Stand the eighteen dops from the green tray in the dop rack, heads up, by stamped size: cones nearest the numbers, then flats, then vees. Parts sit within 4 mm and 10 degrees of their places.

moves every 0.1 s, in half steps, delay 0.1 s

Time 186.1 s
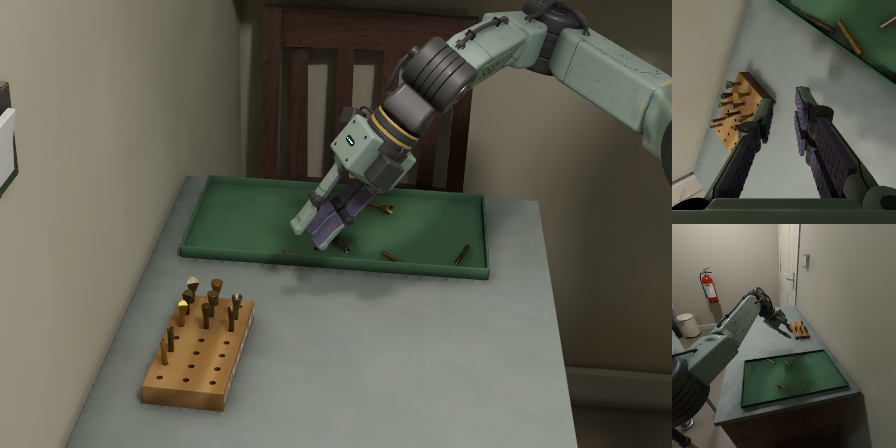C529 R501667563443582490574556538022e584632644

R515500532483528481500e515498508
R515500532483530481500e515500508
R516502534485530482500
R514500536487530482500
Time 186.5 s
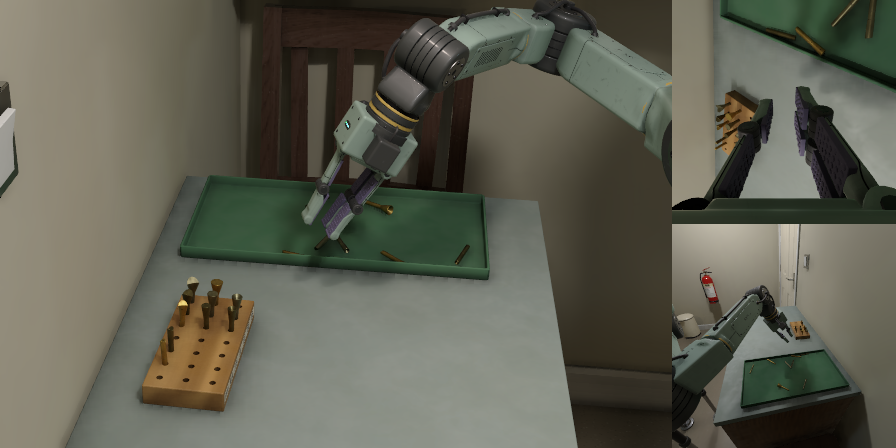C529 R505668570452587491586548513022e588633646

R512500537487530482500
R514502536489530484500
R516504536489530484500
R516502536491532483500
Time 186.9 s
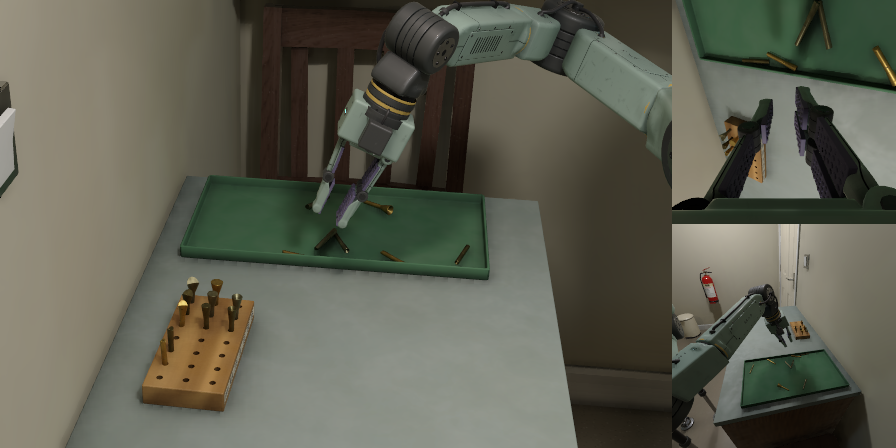C529 R508668578462592492592537489022e591633647

R516502536491532483500e513488504
R516500536491532483500
R516498534493534483500
R515500532495534485500
